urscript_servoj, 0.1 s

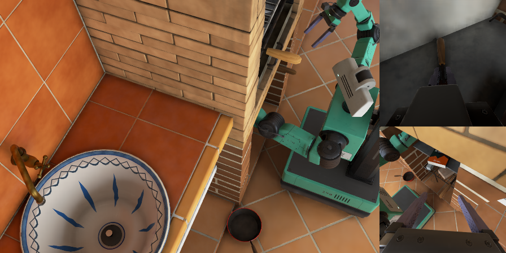R joints -34 81 91 109 -57 107 -4, 296 -276 637, 46 46 -76, 59 -80 -13, 80. L joints 82 -7 -28 28 31 -59 -4, 763 55 469, 69 -30 -66, -40 -92 0, 16. Torso joints 148. Camera 168 1006 2136, 26 -40 -88, -91 -41 -8
servoj([-0.6017, 1.4200, 1.5932, 1.8957, -0.9896, 1.8734, -0.0720]) # right
rq_move(0) # right
servoj([1.4382, -0.1258, -0.4875, 0.4904, 0.5410, -1.0275, -0.0681]) # left
rq_move(204) # left
set_torso([0.148])

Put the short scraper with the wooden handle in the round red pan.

servoj([1.4396, -0.1259, -0.4883, 0.4875, 0.5419, -1.0254, -0.0693]) # left
rq_move(185) # left
